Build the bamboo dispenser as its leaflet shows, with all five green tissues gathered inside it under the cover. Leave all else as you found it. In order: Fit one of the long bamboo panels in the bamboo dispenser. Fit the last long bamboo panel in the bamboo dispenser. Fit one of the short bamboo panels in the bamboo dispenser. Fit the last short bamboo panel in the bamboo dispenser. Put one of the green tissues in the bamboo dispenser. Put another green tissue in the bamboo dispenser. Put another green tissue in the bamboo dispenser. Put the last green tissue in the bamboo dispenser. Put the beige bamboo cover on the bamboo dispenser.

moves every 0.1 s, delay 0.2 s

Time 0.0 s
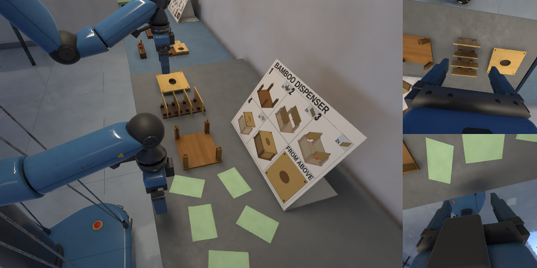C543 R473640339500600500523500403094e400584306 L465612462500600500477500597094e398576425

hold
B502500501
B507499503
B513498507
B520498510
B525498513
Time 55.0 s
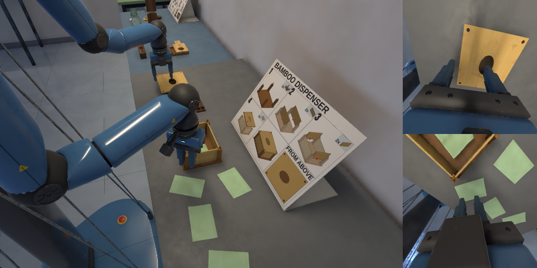C543 R490641365500600500596500473022e430584312 L454653510500600500596500530068e412576444

R500523499
R500518500
R500510500
R500503500
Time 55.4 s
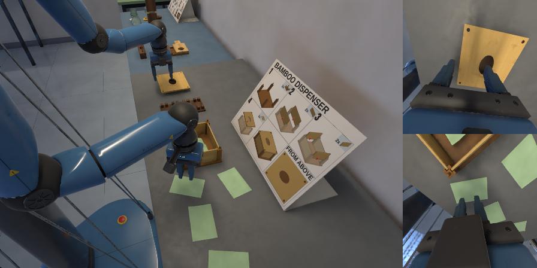C543 R490651361500600500598500481022e429584310 L454653510500600500596500530068e412576444

hold
hold
hold
R500506500
R500512500
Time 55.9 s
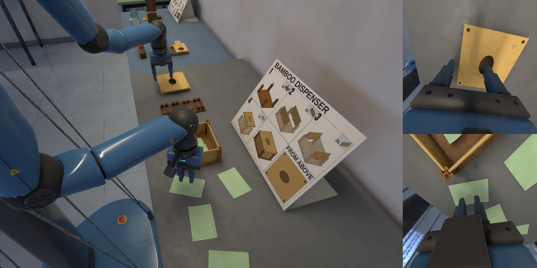C543 R490654361500600500598500481022e429584311 L454653510500600500596500530068e412576444

R500515500
R500516500
R500515500
R500512499
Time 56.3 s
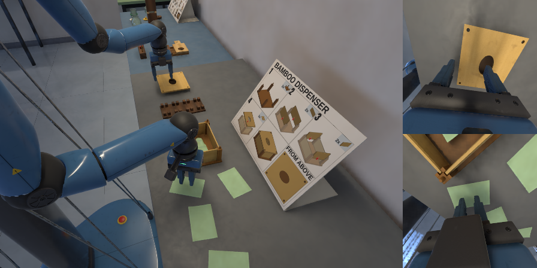C543 R490658361500600500598500481022e430584311 L454653510500600500596500530068e412576444

R499506499
R499502500500500500478
hold
R500502500
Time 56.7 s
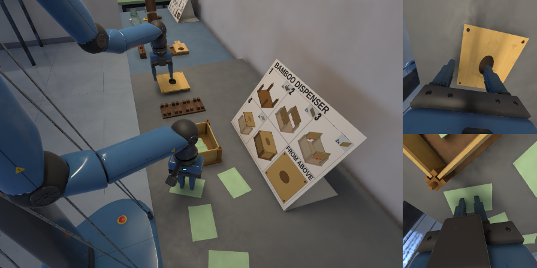C543 R490663361500600500598500481022e430584312 L454653510500600500596500530068e412576444

hold
hold
R499502499
hold
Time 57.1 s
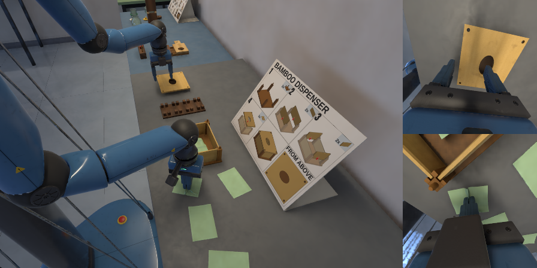C543 R490663362500600500598500481002e431584312 L454653510500600500596500530068e412576444

hold
R499494499500501500500
R499485499500502500500
R500472500500503500500
R500461500500505500500
R500454501499507500500
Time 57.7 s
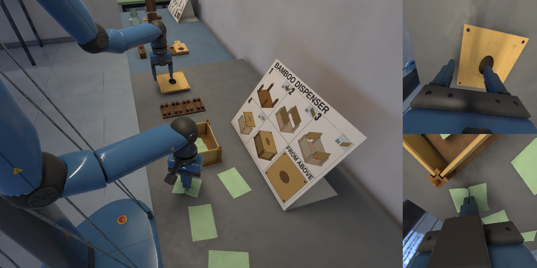C543 R490660361500600500598500480002e430584311 L454653510500600500596500530068e412576444

R500453502499508500500
R501462505500509501500
R502475509500510501500
R503488515500511500500
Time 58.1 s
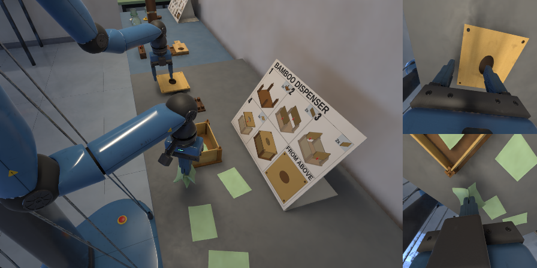C543 R490641362501600500596499470002e428584310 L454653510500600500596500530068e412576444

R504496520500514500500
R504499523500516500500
R505499524500517500500
R505500525500517500500
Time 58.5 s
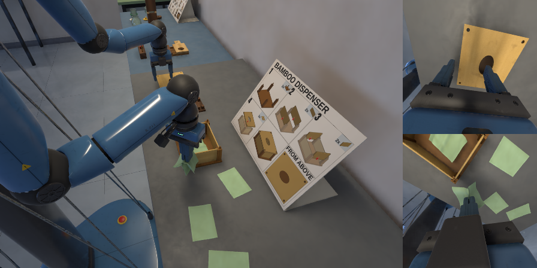C543 R491635368500600500589500454002e433584314 L454653510500600500596500530068e412576444

R505500525501518500500
R504500525501518500500
R504500524500517500500
R505499524500517500500
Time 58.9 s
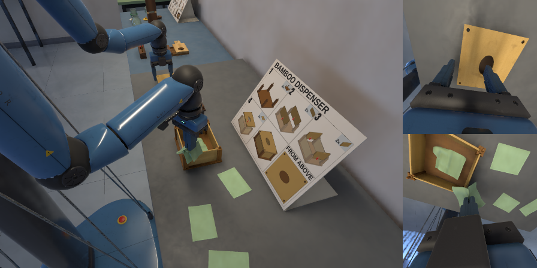C543 R493635379500600500573500432002e439583321 L454653510500600500596500530068e412576444

R505499525500518500500
R504500525500518500500
R504500525501517500500
R504501522501515500500
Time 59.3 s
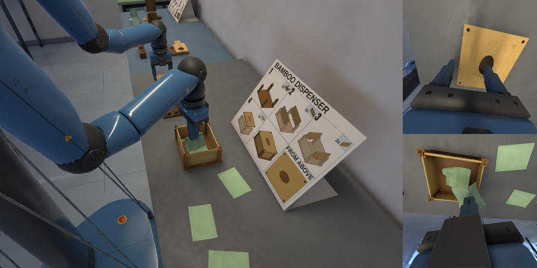C543 R495635390500600499552499415002e444581329 L454653510500600500596500530068e412576444

R504504519500513500500
R502508512500509500500
R501510505501504500500
R500507501
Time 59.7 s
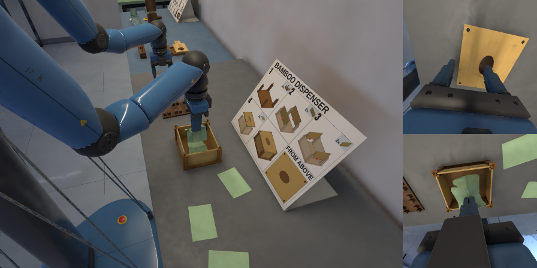C543 R497636400500600499531499405002e449579336 L454653510500600500596500530068e412576444

hold
hold
hold
R500508500
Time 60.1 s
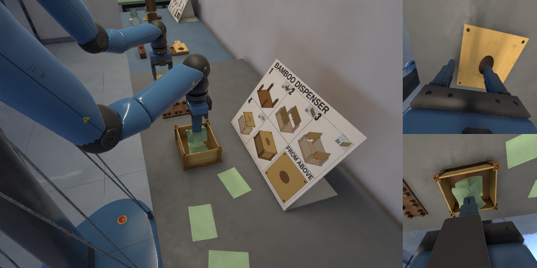C543 R497639401500600500528500404002e449578337 L454653510500600500596500530068e412576444

R500518500499501500500
R500528500
R500535500
R500532499
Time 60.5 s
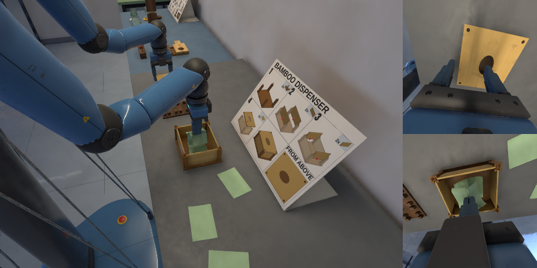C543 R497643401500600499527500404002e449578338 L454653510500600500596500530068e412576444

R500524499501500499500
R500518500
R500514500500500500534
R500508500
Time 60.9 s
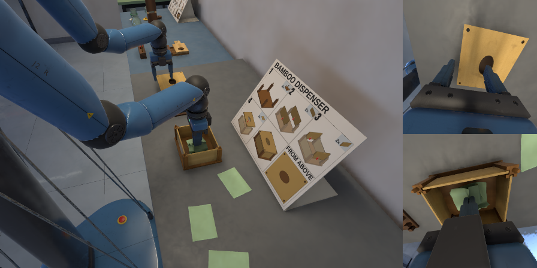C543 R497656401500600499527499404002e451577339 L454653510500600500596500530068e412576444

R500503500
hold
hold
hold
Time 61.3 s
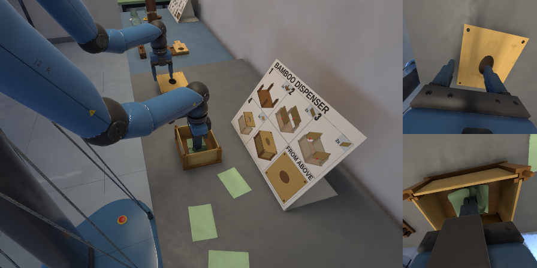C543 R497660401500600499527499404002e452577341 L454653510500600500596500530068e412576444

hold
hold
hold
R500494500
R500486500
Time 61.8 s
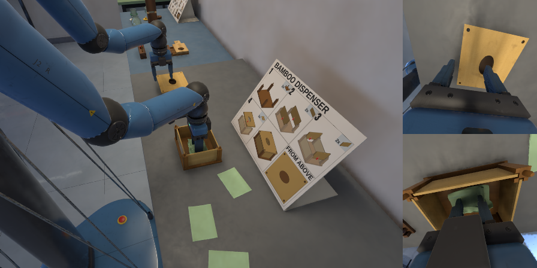C543 R497660401500600499527499404036e452577341 L454653510500600500596500530068e412576444

R500476500
R500468500
R501466498
R504468495500499500486
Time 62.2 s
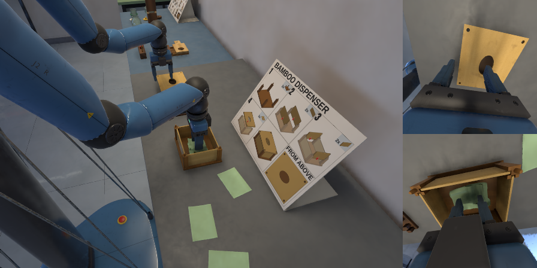C543 R497654401500600499527500404036e450578339 L454653510500600500596500530068e412576444

R513475484500497500500
R523485473500496500500
R530493464500495500500
R534498460499493500500
